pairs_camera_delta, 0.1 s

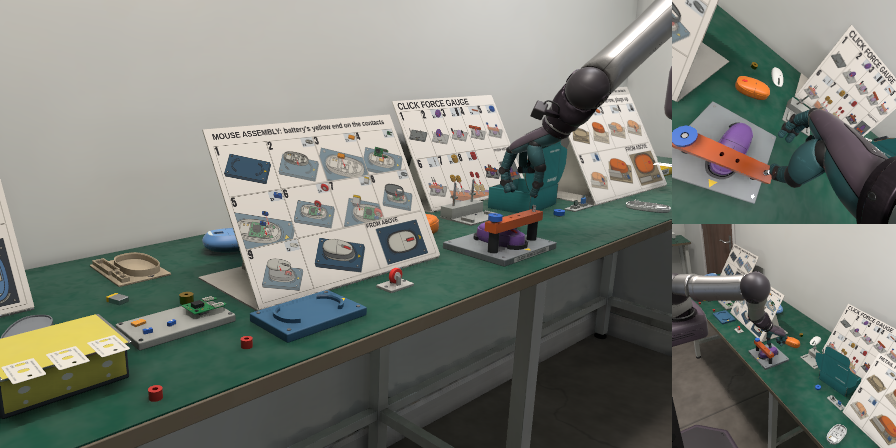R 383 -73 1293, -1 97 26, -59 -22 78, 44, tips 15 18 124, 24 76 126, 6 76 125, -10 40 66, -22 39 60. Base. Camera 1187, 1 -96 -27

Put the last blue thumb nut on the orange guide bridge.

position x=+51 y=-11 z=+71 rotation rx=+0.0 ry=+17.1 rz=+4.1 grip=+1 thumb thumb_x=+0 thumb_y=+0 thumb_z=+0 index index_x=+0 index_y=+0 index_z=+0 middle middle_x=+0 middle_y=+0 middle_z=+0 little little_x=+0 little_y=+0 little_z=+0
